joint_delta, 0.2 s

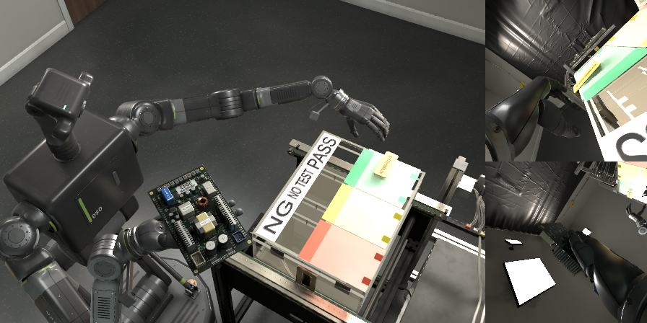R joints 60 16 -20 127 -146 51 29, 446 -51 1461, 37 32 87, 57 67 -48, 29, tips 51 105 74, 27 144 96, 5 153 102, -18 144 98, -39 119 90. L joints 32 58 5 53 83 -47 -52, 545 681 995, 45 11 -88, -89 8 -45, 84, tips 15 2 125, 21 -96 126, 4 -97 125, -12 -97 121, -28 -97 106. Torso joints 336. Camera 804 -393 2221, -36 50 -79, 85 53 -4

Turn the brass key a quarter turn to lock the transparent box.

R503452533502507540457499t500500500i500499500m500500500r500500500l500502497 L500489542517463477510501t500499500i500500500m500500500r500500500l499500500 T477
